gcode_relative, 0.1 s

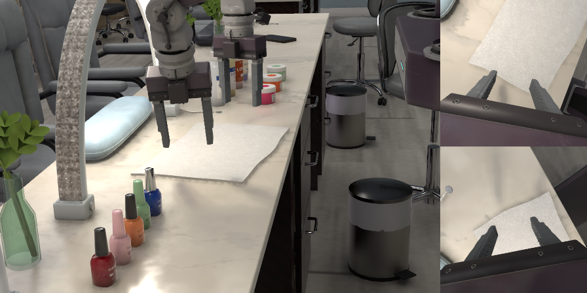R 483 -346 73, 0 1 -100, -92 39 1, 70. L 535 -25 79, -1 -29 -96, -99 -14 5, 70. Camera 228 1246 476, 18 -94 -30, -98 -18 -4

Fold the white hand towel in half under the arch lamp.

T1 G91 G1 X0.4 Y-0.4 Z-6.0 A0.1 B-0.1 C3.7 S70.0
T2 G91 G1 X0.4 Y-3.3 Z-6.6 A-0.7 B-0.6 C-4.1 S70.0
